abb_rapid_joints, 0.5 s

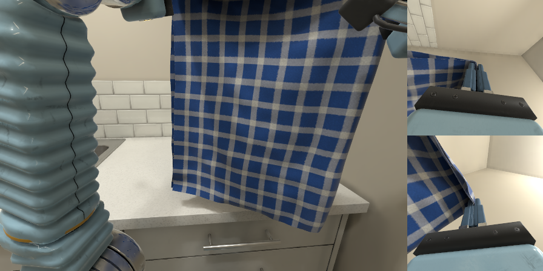R joints -55 37 46 55 -1 -26 55, 219 302 1347, 17 62 77, -20 -74 64, 3. L joints 8 -42 32 54 -86 70 -79, -37 433 1359, 38 86 34, -14 -31 94, 7. Torso joints 252. Camera -21 95 1201, 9 95 -29, 100 -9 0
T_ROB_R: MoveAbsJ [-54.6,36.7,45.8,54.9,-0.6,-26.4,55.1], vmax, fine, tool0;
T_ROB_R: g_MoveTo 2.7;
T_ROB_L: MoveAbsJ [7.7,-41.9,31.8,53.8,-85.8,70.3,-78.5], vmax, fine, tool0;
T_ROB_L: g_MoveTo 7.1;
Set_torso [251.6];

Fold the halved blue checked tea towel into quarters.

T_ROB_R: MoveAbsJ [-49.5,33.0,48.0,64.7,-1.6,-29.5,58.8], vmax, fine, tool0;
T_ROB_R: g_MoveTo 0.1;
T_ROB_L: MoveAbsJ [4.5,-46.8,28.8,63.5,-86.4,70.4,-73.9], vmax, fine, tool0;
T_ROB_L: g_MoveTo 6.8;
